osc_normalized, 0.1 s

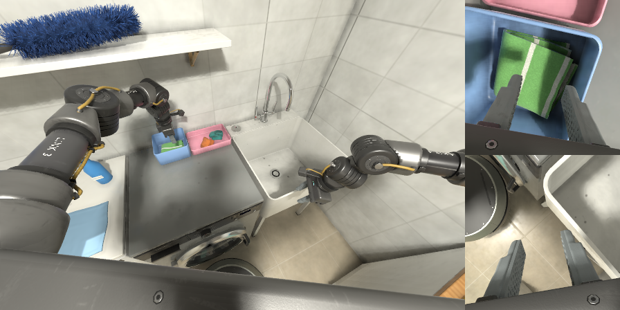R 425 -237 436, 11 28 -95, 99 -2 11, 40. L 700 376 433, 14 3 -99, -89 -44 -14, 44. Base. Head 5 50. Camera 127 7 1006, 64 6 -77, 9 -100 0

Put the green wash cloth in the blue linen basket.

[-0.005, -0.008, -0.002, 0.000, 0.000, -0.009, 0.27, -0.034, 0.061, -0.001, 0.001, 0.000, 0.024, 0.20, 0.000, 0.000, -0.026, 0.000, 0.000]
